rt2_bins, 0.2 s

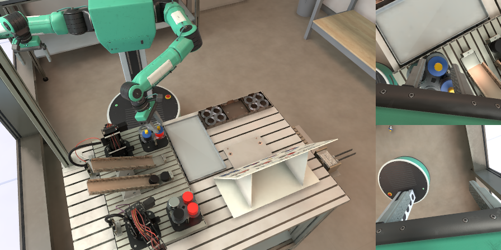R 295 -449 1059, -1 -1 -100, 0 -100 1, 110. L 742 70 954, 19 38 -91, 88 -47 0, 48. Base. Camera 1523 53 1926, -61 12 -78, 21 98 -1

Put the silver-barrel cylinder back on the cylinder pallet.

0 128 128 128 128 128 128 0 118 128 159 127 130 121 138 128 128 128
